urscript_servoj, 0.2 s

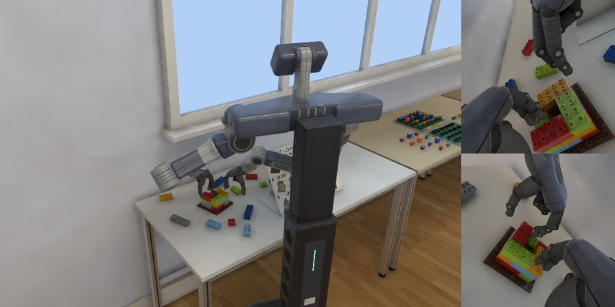R joints -21 19 -49 95 -7 -77 35, 332 155 906, 0 0 -100, 81 59 0, 82, tips 15 -1 125, 24 95 126, 7 95 126, -10 40 66, -21 39 59. L joints 87 65 -115 96 91 -41 -49, 400 279 877, 0 -1 -100, -63 78 -1, 52, tips 16 -13 125, 24 -80 126, 6 -80 125, -10 -40 62, -22 -40 57. Torso joints 675. Base. Camera -1215 610 1917, 86 -24 -46, -28 -96 -1
servoj([-0.3589, 0.3314, -0.8483, 1.6542, -0.1151, -1.3371, 0.6110]) # right
rq_move(38) # right
set_thumb([0.015, -0.001, 0.125]) # right
set_index([0.024, 0.095, 0.126]) # right
set_middle([0.007, 0.095, 0.126]) # right
set_ring([-0.010, 0.040, 0.066]) # right
set_little([-0.021, 0.039, 0.059]) # right
servoj([1.5259, 1.1427, -2.0113, 1.6718, 1.5805, -0.7117, -0.8618]) # left
rq_move(116) # left
set_thumb([0.016, -0.013, 0.125]) # left
set_index([0.024, -0.080, 0.126]) # left
set_middle([0.006, -0.080, 0.125]) # left
set_ring([-0.010, -0.040, 0.062]) # left
set_little([-0.022, -0.040, 0.057]) # left
set_torso([0.675])
set_base([0.000, 0.000, 0.0000])

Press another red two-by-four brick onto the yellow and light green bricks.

servoj([-0.3582, 0.3312, -0.8480, 1.6537, -0.1148, -1.3362, 0.6102]) # right
rq_move(39) # right
set_middle([0.007, 0.096, 0.125]) # right
servoj([1.5746, 1.1351, -2.0212, 1.6633, 1.6085, -0.7281, -0.9301]) # left
rq_move(115) # left
set_thumb([0.015, -0.013, 0.124]) # left
set_index([0.024, -0.080, 0.125]) # left
set_ring([-0.010, -0.040, 0.064]) # left
set_little([-0.022, -0.040, 0.058]) # left
set_base([0.000, 0.000, -0.0002])
